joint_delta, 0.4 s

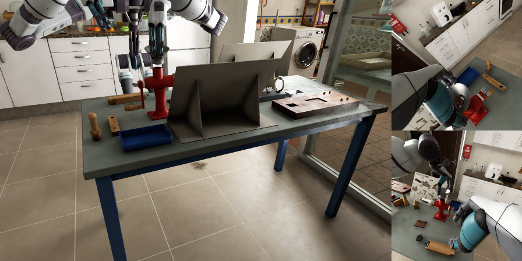R joints 68 61 -13 137 72 -91 61, 564 -231 1130, 1 34 -94, 100 0 1, 45, tips 21 26 154, 34 91 155, 9 91 155. L joints 104 17 -60 85 54 -92 43, 828 -72 1064, -16 0 -99, -95 26 16, 81, tips 21 -8 153, 34 -110 154, 8 -108 155. Torso joints 428. Base. Camera 1776 -312 1230, -81 35 -47, 39 92 1

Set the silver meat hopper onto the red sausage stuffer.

R499501501500500500500501t500500500 L481506499511490517505485t500488500i499506500m500506499 B500500500
